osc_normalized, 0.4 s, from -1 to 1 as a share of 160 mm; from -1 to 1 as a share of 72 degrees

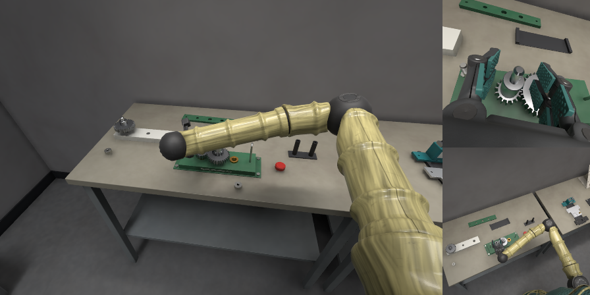R 802 -111 113, 71 -44 -56, -53 -85 -1, 58. Base. Head -14 40. Camera 133 -21 649, 74 -19 -65, -25 -97 0

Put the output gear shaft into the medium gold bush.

[0.073, 0.086, 0.461, -0.001, -0.010, 0.125, -0.04, 0.000, 0.000, 0.000, 0.000, 0.000]
